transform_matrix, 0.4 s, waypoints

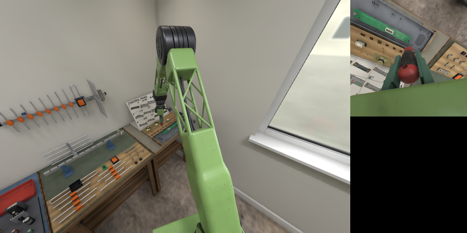R 831 55 164, 0 0 -100, -96 27 0, 32. Base. Camera 24 170 761, 79 -23 -56, -28 -96 0
matrix: -0.270 -0.963 -0.002 0.831 -0.963 0.270 0.003 0.055 -0.002 0.003 -1.000 0.164; gripper: 0.032
base: 0.000 0.000 0.000

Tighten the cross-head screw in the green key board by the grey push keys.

matrix: -0.432 -0.902 -0.001 0.830 -0.902 0.432 0.002 0.055 -0.001 0.002 -1.000 0.165; gripper: 0.000
